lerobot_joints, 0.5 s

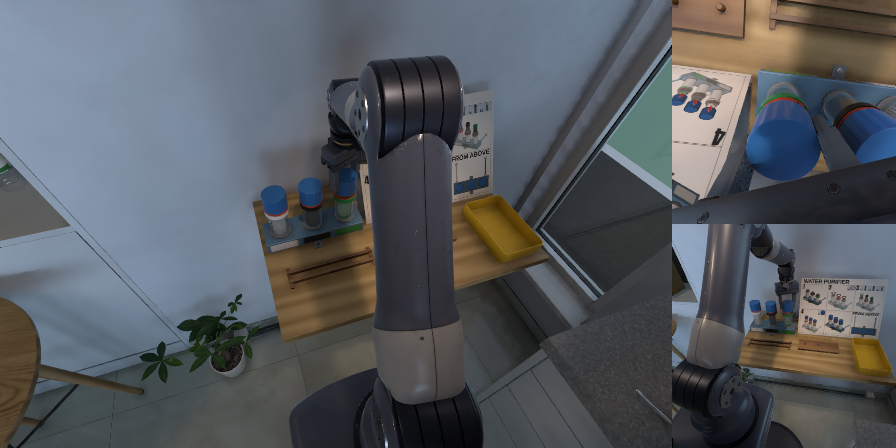R joints 8 44 67 0 68 -33, 592 -72 162, 1 0 -100, -42 91 0, 57. Torso joints 547. Base. Head -17 50. Camera 16 130 719, 62 -19 -76, -30 -95 0
{"j1.pos": 7.8, "j2.pos": 43.9, "j3.pos": 67.3, "j4.pos": 0.1, "j5.pos": 68.2, "j6.pos": -32.6, "grip.pos": 52, "t1.pos": 547.2, "forward.pos": 0.0, "left.pos": 0.0, "turn_left.pos": 0.0, "pan.pos": -17.3, "tilt.pos": 49.8}

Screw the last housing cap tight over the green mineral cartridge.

{"j1.pos": 7.8, "j2.pos": 44.0, "j3.pos": 67.6, "j4.pos": 0.3, "j5.pos": 68.5, "j6.pos": 16.1, "grip.pos": 48, "t1.pos": 547.1, "forward.pos": 0.0, "left.pos": 0.0, "turn_left.pos": 0.0, "pan.pos": -17.3, "tilt.pos": 49.7}
